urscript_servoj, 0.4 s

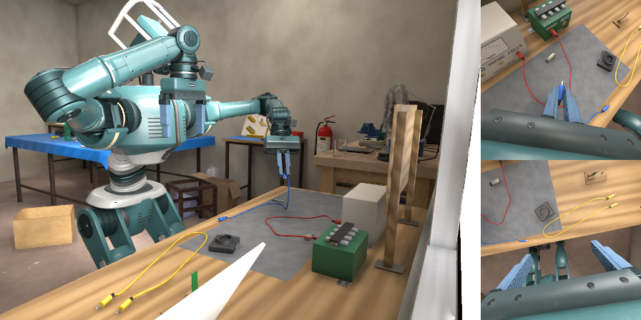R joints 103 50 -68 114 -67 115 -109, 363 -205 304, 0 0 -100, 0 -100 0, 110. L joints 103 54 -105 114 -87 48 5, 482 125 159, 33 -48 -82, -82 -58 1, 11. Torso joints 347. Base. Camera 904 -834 375, -51 84 -17, 85 52 2
servoj([1.7985, 0.8660, -1.1817, 1.9868, -1.1773, 2.0082, -1.9025]) # right
rq_move(0) # right
servoj([1.8049, 0.9451, -1.8294, 1.9974, -1.5225, 0.8392, 0.0958]) # left
rq_move(230) # left
set_torso([0.347])
set_base([0.000, 0.000, 0.0000])

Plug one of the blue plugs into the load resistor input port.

servoj([1.8033, 0.8632, -1.1797, 1.9808, -1.1732, 2.0135, -1.9028]) # right
servoj([1.8225, 0.9997, -1.8618, 1.9064, -1.5955, 0.8526, 0.2217]) # left
rq_move(255) # left
set_torso([0.344])
set_base([0.000, 0.000, -0.0001])
